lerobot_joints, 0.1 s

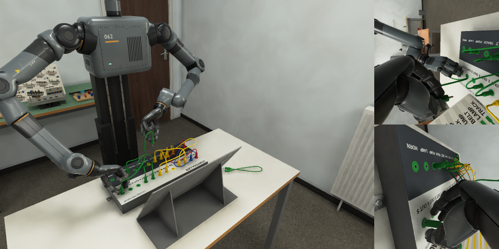R joints 19 66 -84 91 -6 22 -16, 384 -202 81, 56 24 -79, -41 91 -1, 25, tips 17 26 124, 25 68 125, 6 67 124, -13 41 67. L joints 5 53 -53 120 -129 22 98, 336 -9 232, 69 -26 -67, 35 94 0, 4, tips 17 -35 124, 24 -55 124, 6 -56 125, -14 -43 57. Torso joints 900. Base. Camera 1104 -448 763, -68 57 -46, 63 77 2
{"right_j1.pos": 19.5, "right_j2.pos": 66.0, "right_j3.pos": -83.7, "right_j4.pos": 90.8, "right_j5.pos": -6.4, "right_j6.pos": 22.4, "right_j7.pos": -16.4, "right_grip.pos": 26, "right_thumb_x.pos": 16.9, "right_thumb_y.pos": 26.2, "right_thumb_z.pos": 123.7, "right_index_x.pos": 25.4, "right_index_y.pos": 67.5, "right_index_z.pos": 125.0, "right_middle_x.pos": 5.6, "right_middle_y.pos": 67.2, "right_middle_z.pos": 124.2, "right_ring_x.pos": -13.1, "right_ring_y.pos": 40.5, "right_ring_z.pos": 67.0, "left_j1.pos": 5.0, "left_j2.pos": 53.2, "left_j3.pos": -53.4, "left_j4.pos": 120.4, "left_j5.pos": -128.7, "left_j6.pos": 21.6, "left_j7.pos": 98.1, "left_grip.pos": 5, "left_thumb_x.pos": 17.2, "left_thumb_y.pos": -34.5, "left_thumb_z.pos": 123.9, "left_index_x.pos": 24.2, "left_index_y.pos": -55.2, "left_index_z.pos": 123.9, "left_middle_x.pos": 5.6, "left_middle_y.pos": -55.6, "left_middle_z.pos": 125.3, "left_ring_x.pos": -13.5, "left_ring_y.pos": -42.7, "left_ring_z.pos": 56.5, "t1.pos": 899.9, "forward.pos": 0.0, "left.pos": 0.0, "turn_left.pos": 0.0}

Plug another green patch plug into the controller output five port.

{"right_j1.pos": 19.5, "right_j2.pos": 66.0, "right_j3.pos": -83.8, "right_j4.pos": 90.8, "right_j5.pos": -6.4, "right_j6.pos": 22.3, "right_j7.pos": -16.4, "right_grip.pos": 15, "right_thumb_x.pos": 16.9, "right_thumb_y.pos": 31.4, "right_thumb_z.pos": 123.7, "right_index_x.pos": 24.4, "right_index_y.pos": 61.2, "right_index_z.pos": 125.0, "right_middle_x.pos": 5.6, "right_middle_y.pos": 62.6, "right_middle_z.pos": 124.8, "right_ring_x.pos": -13.1, "right_ring_y.pos": 40.6, "right_ring_z.pos": 66.9, "left_j1.pos": 5.0, "left_j2.pos": 53.3, "left_j3.pos": -53.4, "left_j4.pos": 120.4, "left_j5.pos": -128.7, "left_j6.pos": 21.5, "left_j7.pos": 98.1, "left_grip.pos": 0, "left_thumb_x.pos": 18.0, "left_thumb_y.pos": -44.6, "left_thumb_z.pos": 121.2, "left_index_x.pos": 24.3, "left_index_y.pos": -51.8, "left_index_z.pos": 122.7, "left_middle_x.pos": 5.6, "left_middle_y.pos": -49.2, "left_middle_z.pos": 122.3, "left_ring_x.pos": -13.3, "left_ring_y.pos": -41.9, "left_ring_z.pos": 57.2, "t1.pos": 899.9, "forward.pos": 0.1, "left.pos": 0.0, "turn_left.pos": 0.0}
